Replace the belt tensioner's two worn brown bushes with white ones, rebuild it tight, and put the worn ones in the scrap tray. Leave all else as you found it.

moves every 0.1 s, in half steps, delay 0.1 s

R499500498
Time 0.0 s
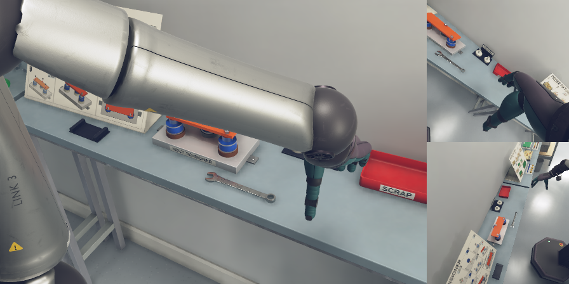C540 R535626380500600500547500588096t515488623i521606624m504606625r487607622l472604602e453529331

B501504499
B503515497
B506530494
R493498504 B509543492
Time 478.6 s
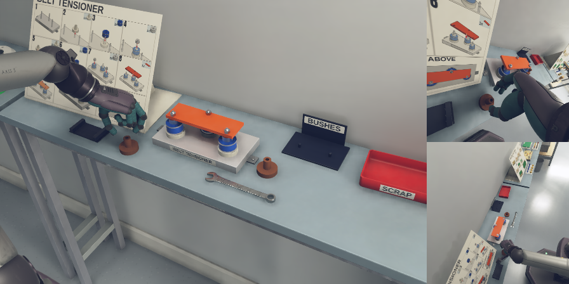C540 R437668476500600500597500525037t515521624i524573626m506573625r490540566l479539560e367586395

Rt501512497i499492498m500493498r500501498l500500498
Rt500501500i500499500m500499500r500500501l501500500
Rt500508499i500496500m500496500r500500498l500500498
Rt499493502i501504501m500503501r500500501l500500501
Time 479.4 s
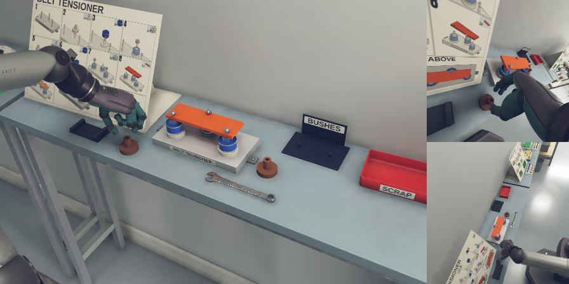C540 R437668476500600500597500525032t515524624i524570625m506571625r490540566l479539559e367586395

R503522496
R503536496
R503540496
R501538497
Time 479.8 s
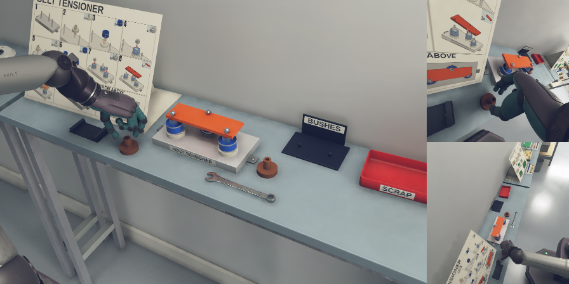C540 R437672476500600500597500525032t515523624i524570625m506570625r490540566l479539559e367587397

R500530496
R501520497
hold
hold
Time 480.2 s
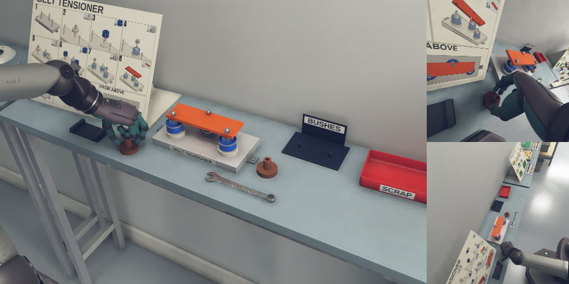C540 R437677476500600500597500525032t515523624i524570625m506570625r490540566l479539559e366589398

hold
hold
Rt500505500i500496500m500495500
hold
Rt500505500i500496500m500495500
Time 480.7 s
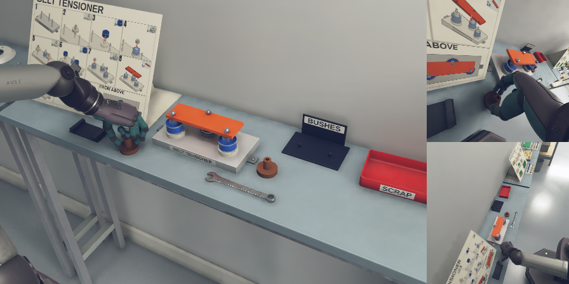C540 R437677476500600500597500525028t515526624i524568625m506568625r490540566l479539559e366589398

Rt500504500i500496500m500495500
Rt500504500i500496500m500495500
Ri500496500m500495500
Rt500504500i500496500m500495500
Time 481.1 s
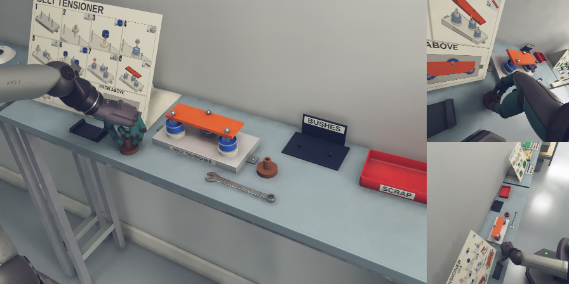C540 R437677476500600500597500525016t515531624i524563625m506561625r490540566l479539559e366589398

Rt500504500i500496500m500495500
Rt500499500i500496500m500500499
Ri500496500m500500499
Ri500496500
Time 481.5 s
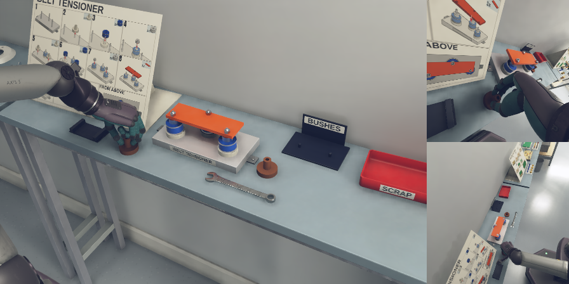C540 R437677476500600500597500525013t515531625i524559625m506560626r490540566l479539559e366589398

Ri500495500
Rt500505499i499499500m500499500
Rt501510498i499499499m500497499r500500498l500500498
Rt501508498i499500499r500500497l501500497
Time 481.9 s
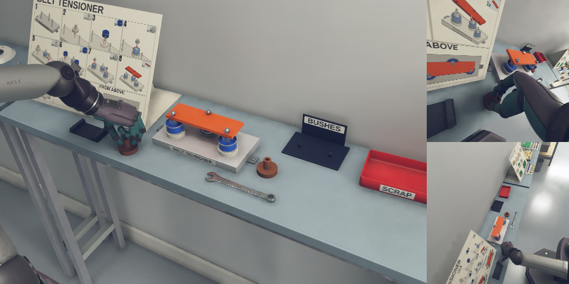C540 R437677476500600500597500525012t515531624i524556626m506560625r490540566l479539559e366589398

R501494497t501507499i499497499m500496499
R501486497t501507498i499496498m500496498r500500497l501501497
R501478497t500509498i499495498m500495498r500500497
R501470497l500500498
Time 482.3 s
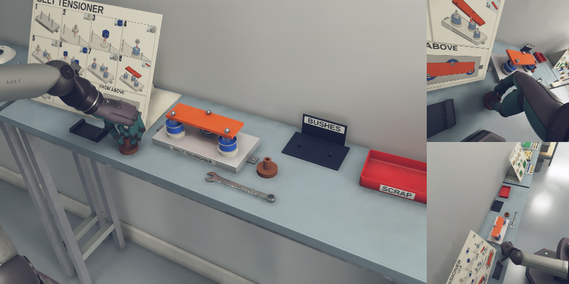C540 R437676476500600500597500525010t515533624i523557625m506559625r490540562l479540556e366589398

R501462497r500500497l500500498
R501456497l500500498
R501466497
R500480496t501509497r499501498l500501498
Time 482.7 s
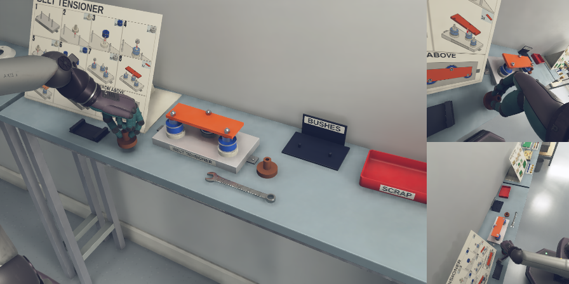C540 R437670476500600500597500525010t515533625i524557625m507559625r491540559l479540553e367586395

hold
hold
Rr500501499l500501499
hold
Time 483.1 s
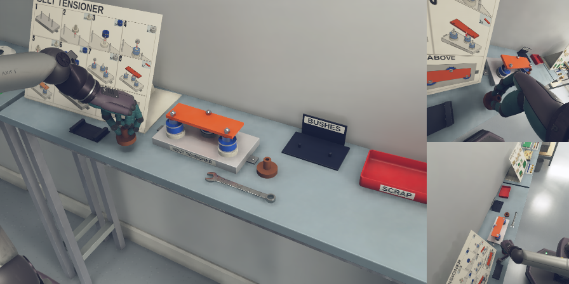C540 R437669476500600500597500525010t515533624i524557625m507559625r490541557l478541551e367586395

R501488497
R501468497i499497499m499495498r500501499
R501446497
R501430497
R501426497
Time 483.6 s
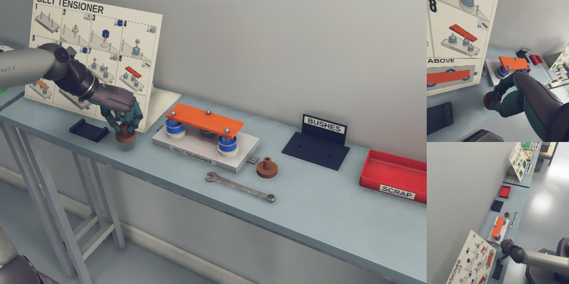C540 R437665476500600500597500525010t515533624i523557625m506559625r490542556l478542551e368584393

R502432499
R502450499
R501470497
hold
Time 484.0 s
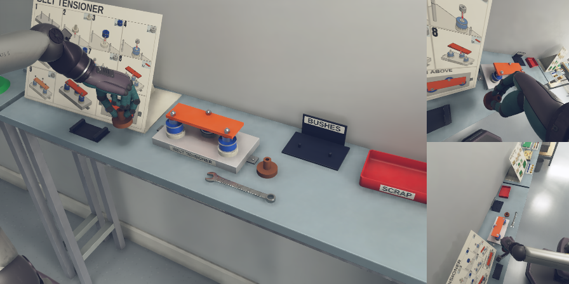C540 R437655476500600500597500525010t515533624i523557625m506559625r490542556l478542551e370581390

hold
hold
hold
B501496500
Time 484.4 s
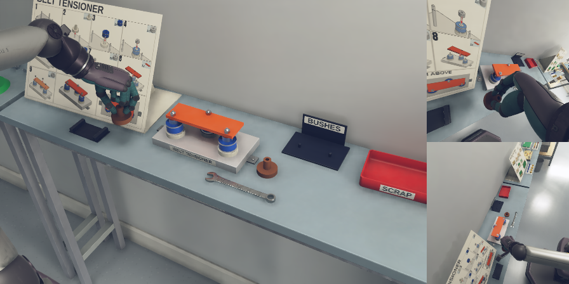C540 R437653476500600500597500525010t515533624i523557625m506559625r490542556l478542551e370581390

B503486501
B505471502
B508457502
Rt500508498i500496499r500501500 B510447503
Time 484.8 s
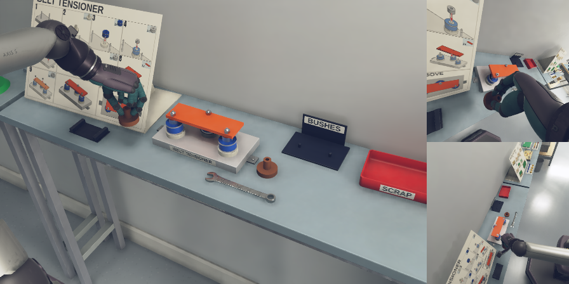C540 R446653472500600500597500525010t515533624i523557625m506559625r490542556l478542551e380580385

B511443503
B511444503
B510449503
B508458503
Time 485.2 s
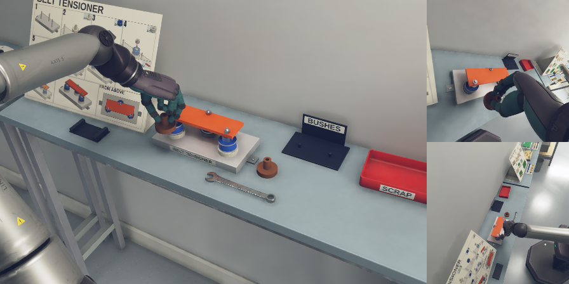C540 R466653465500600500597500526010t515533624i524556625m506559625r490543556l478542551e397581379

B505471502
B502487501
hold
hold
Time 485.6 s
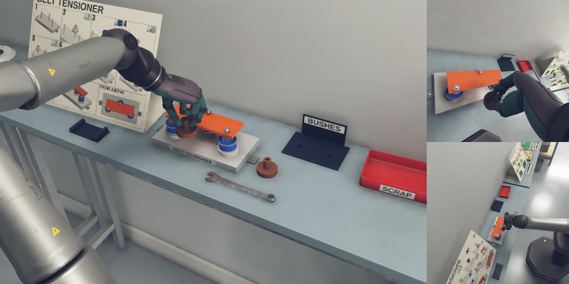C540 R475653461500600500596500526010t515533624i524556625m506559625r490543556l478542551e410581374

hold
hold
hold
hold
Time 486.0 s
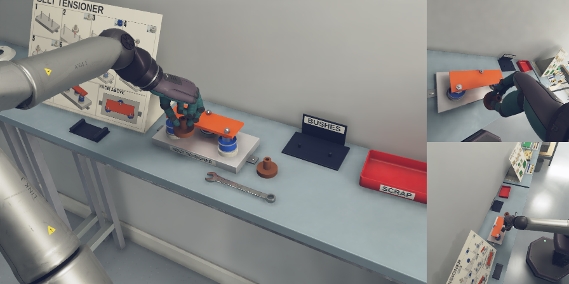C540 R474653461500600500596500526010t515533624i524556625m506559625r490543556l478542551e409581374

hold
R528490492500502500500
R558482485500504500500
R599482477500508500500
R628488468500510500500
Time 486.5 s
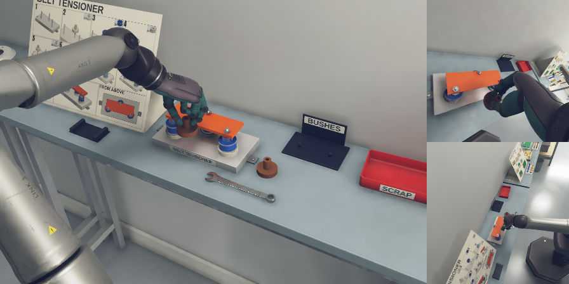C540 R478652461500600500597500526010t515533624i524556625m506559625r490543556l478542551e411580375

R647494465500512500500
R656496462500512500500
R661498462502512499500
R661498462502512499500
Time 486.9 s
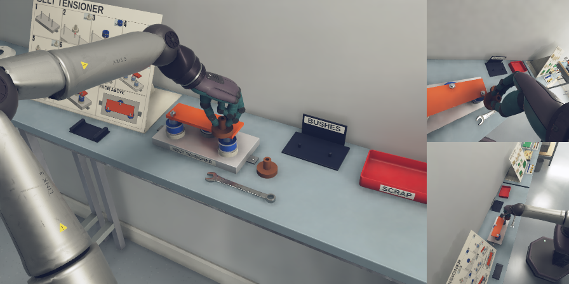C540 R499651456500600500598501520010t515533624i524556625m506559625r490543556l478542551e420578380

R661498462502514499500t500509497m500494497
R661498462502514499500t500511497i499496499m500493497
R663498461500514500500t500512496
R662498459500512500500
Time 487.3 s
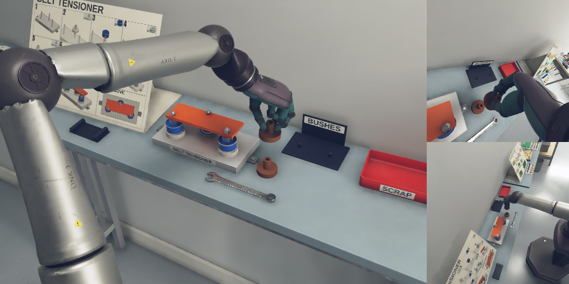C540 R528651450500600500599500512010t515533624i524556625m506559625r490543556l478542551e437580389

R662498459502512499500i499495498
R660498460502512499500t500511497m500492497
R661498462501512497500e612540540
R661498462502512499500e617546537
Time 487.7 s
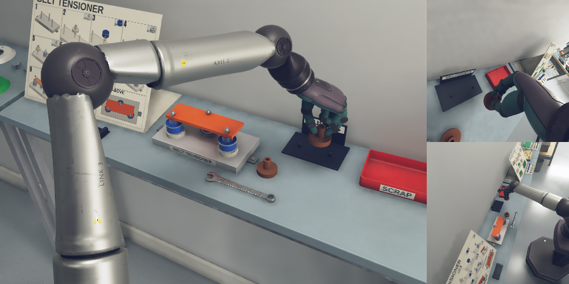C540 R554651445499600500600501505009t515533624i524556625m506559625r490543556l478542551e454584396

R661498462502514499500e624552529
R661500462502514499500e633558520
R660504460502514499500
R652516462502512499500t501511497i499497499m499493497
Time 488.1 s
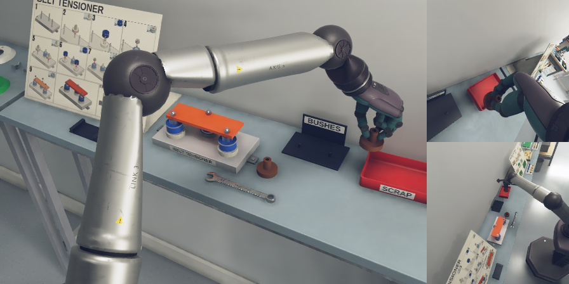C540 R580651439499600500600501497009t514533624i524556625m507559625r490543556l478542551e475593400

R622548469t501512496m499493496
R584578478502506499500
R544590488
R518584495
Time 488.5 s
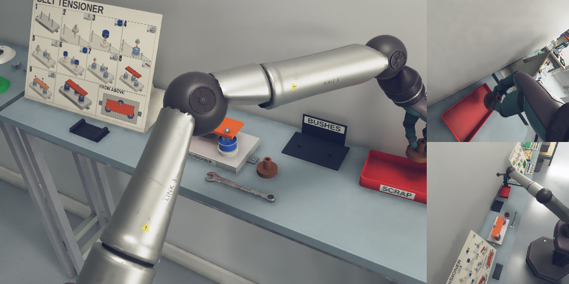C540 R599659435499600500600501493009t515533624i524556625m506559625r490543556l478542551e490602400

R504568498t500508498i499498499m500494498
R499554498499500498500
R499544498
R499538498i500497499
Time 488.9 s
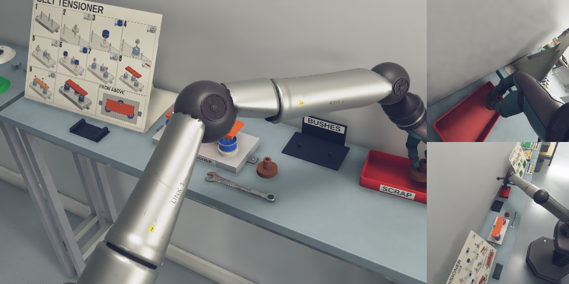C540 R600669435500600500600500492010t515533624i523557625m506559625r490543556l478542551e490605402

R499534498
R499526498
R499516498
hold
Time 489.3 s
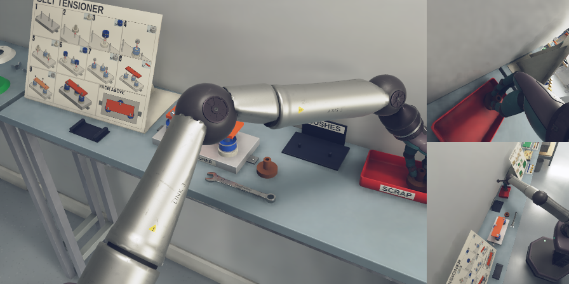C540 R601675435500600500600500492010t515533624i524556625m506559625r490543556l478542551e491607403

hold
hold
hold
hold
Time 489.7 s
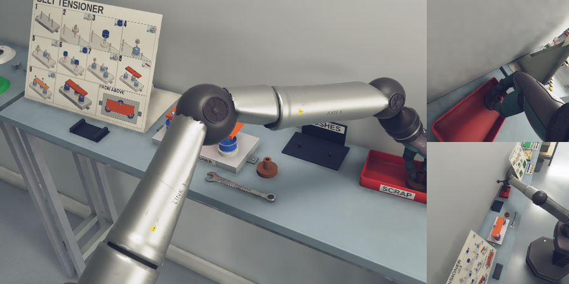C540 R601676435500600500600500492010t515533624i524556625m506559625r490543556l478542551e491608403

R497498499
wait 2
R497496499t500504499i500499500m500497499
Rt500501500i500499500m500499500
Rt500498500i500502500m500502500
R498494496t500496500i500504500m500504500
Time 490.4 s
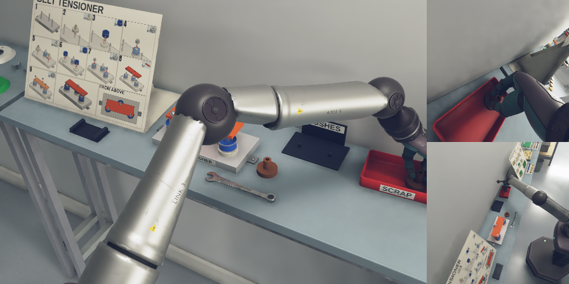C540 R600676435500600500600500492011t515532624i524557625m506559625r490543556l478542551e490607403

R498488496t500490500i501513500m500511500r500499502l500499501
R499482498i500512500m500510500r500500504l501497503
R499472498t500495500m500506500r500499505l501498505
R493466499i499503500r500499503
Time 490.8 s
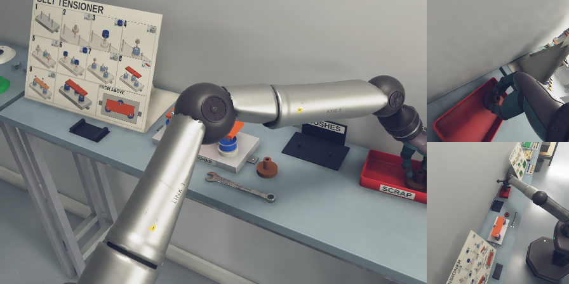C540 R600675435500600500600500492029t515524625i525567625m506569626r490542558l478540552e490607403

R464470505500496500500r500497504l500500502
R428480514500492500500t500501500r500498503l500500503
R385488523500486500500r500498503e401444510
R357492529500484500500r500500502l500500503
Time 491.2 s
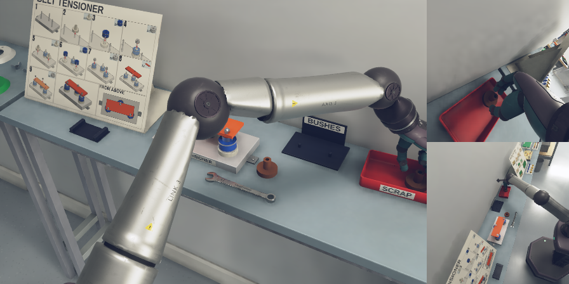C540 R596670436500600500600500494033t515523625i524570625m506570625r490540563l479539556e486603403

R338494532500480500500r500500502
R331494531500480500500
R329496532500480500500
R329496532498480501500
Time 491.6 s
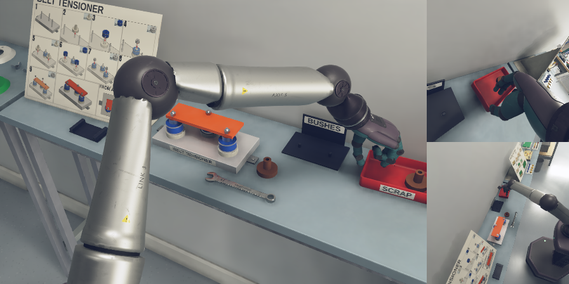C540 R569669441501600500600499505032t515523625i524570625m506570625r490540566l478539559e461590401

R329496532499480503500
R331496531499480503500
R341496528499480503500
R355496525500482500500e405482462
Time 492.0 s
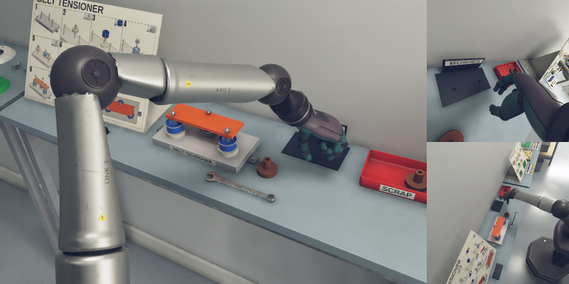C540 R541668447500600500599500516032t515523625i524570625m506570625r490540566l478539559e442583395

R382496522500486500500
R409498517500490500500
R444498510
hold
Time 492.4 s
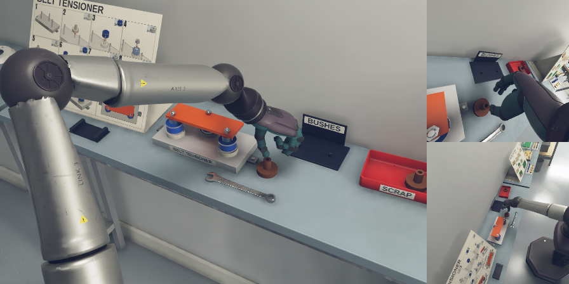C540 R522668450501600500597499524032t515523625i524570625m506570625r490540566l478539559e431582390

R490498498
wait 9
R503498496
hold
hold
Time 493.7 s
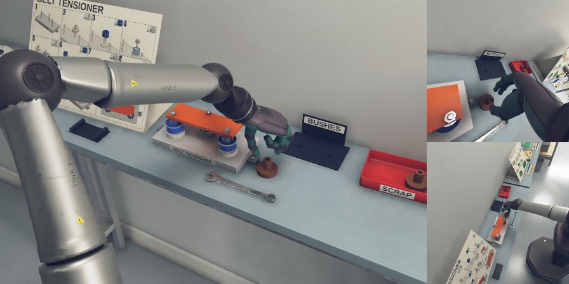C540 R520668451500600500597500524032t515523625i524570625m506570625r490540566l478539559e430581390

hold
R503516496
R503532496
R503542496
